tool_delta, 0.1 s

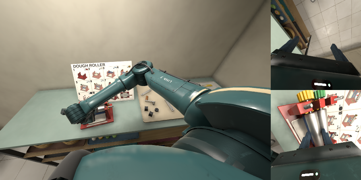R -251 460 310, -16 79 60, -20 -62 76, 37. L -486 309 -89, 0 100 0, -48 0 -88, 110. Base. Head -31 43. Camera 562, 0 69 73, 100 0 0

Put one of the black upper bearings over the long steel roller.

R500500495 L500500500 B500500500
